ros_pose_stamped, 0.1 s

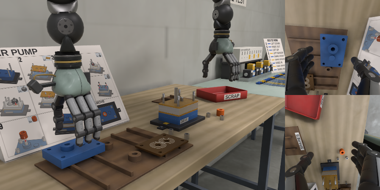R 414 -234 143, 0 0 -100, -100 1 0, 103, tips 0 -61 145, 23 59 147, 0 59 147, -23 59 147. L 470 416 79, 0 0 -100, 100 -2 0, 102, tips 0 61 145, 23 -59 147, 0 -59 146, -23 -59 146. Base. Camera -32 737 287, 65 -73 -21, -75 -66 -1
right_pose: {position: {x: 0.4137, y: -0.2343, z: 0.1427}, orientation: {x: -0.703, y: 0.711, z: 0.001, w: 0.001}}
right_gripper: {position: 0.1028}
right_thumb: {thumb_x: 0.0000, thumb_y: -0.0612, thumb_z: 0.1449}
right_index: {index_x: 0.0230, index_y: 0.0592, index_z: 0.1467}
right_middle: {middle_x: 0.0000, middle_y: 0.0592, middle_z: 0.1468}
right_ring: {ring_x: -0.0230, ring_y: 0.0594, ring_z: 0.1468}
left_pose: {position: {x: 0.4697, y: 0.4156, z: 0.0790}, orientation: {x: 0.712, y: 0.702, z: -0.001, w: 0.000}}
left_gripper: {position: 0.1021}
left_thumb: {thumb_x: 0.0000, thumb_y: 0.0607, thumb_z: 0.1449}
left_index: {index_x: 0.0230, index_y: -0.0591, index_z: 0.1466}
left_middle: {middle_x: 0.0000, middle_y: -0.0591, middle_z: 0.1464}
left_ring: {ring_x: -0.0230, ring_y: -0.0591, ring_z: 0.1464}
base: {forward: 0.0000, left: 0.0000, turn_left: 0.000}

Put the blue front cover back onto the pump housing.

right_pose: {position: {x: 0.4138, y: -0.2343, z: 0.1427}, orientation: {x: -0.703, y: 0.711, z: 0.001, w: 0.001}}
right_gripper: {position: 0.1035}
right_thumb: {thumb_x: 0.0000, thumb_y: -0.0617, thumb_z: 0.1448}
right_index: {index_x: 0.0230, index_y: 0.0590, index_z: 0.1467}
right_middle: {middle_x: 0.0000, middle_y: 0.0591, middle_z: 0.1467}
right_ring: {ring_x: -0.0230, ring_y: 0.0592, ring_z: 0.1467}
left_pose: {position: {x: 0.4697, y: 0.4155, z: 0.0765}, orientation: {x: 0.712, y: 0.702, z: -0.001, w: 0.000}}
left_gripper: {position: 0.1030}
left_thumb: {thumb_x: 0.0000, thumb_y: 0.0610, thumb_z: 0.1448}
left_index: {index_x: 0.0230, index_y: -0.0594, index_z: 0.1465}
left_middle: {middle_x: 0.0000, middle_y: -0.0594, middle_z: 0.1464}
left_ring: {ring_x: -0.0230, ring_y: -0.0595, ring_z: 0.1464}
base: {forward: 0.0000, left: -0.0001, turn_left: 0.000}
